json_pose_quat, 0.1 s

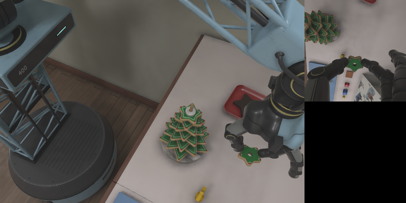R 868 -62 225, 1 0 -100, 100 10 1, 32, tips 0 -29 176, 30 95 176, 0 25 178, -30 94 176. Camera 746 -380 759, -23 54 -81, 92 39 0
{"arm": {"position": [0.868, -0.062, 0.225], "rotation": [0.003, 0.671, 0.741, 0.001], "gripper": 0.032, "thumb": [0.000, -0.029, 0.176], "index": [0.030, 0.095, 0.176], "middle": [0.000, 0.025, 0.178], "ring": [-0.030, 0.094, 0.176]}}

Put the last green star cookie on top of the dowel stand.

{"arm": {"position": [0.841, -0.051, 0.261], "rotation": [0.001, 0.675, 0.738, -0.004], "gripper": 0.017, "thumb": [0.000, -0.023, 0.174], "middle": [0.000, 0.017, 0.175]}}
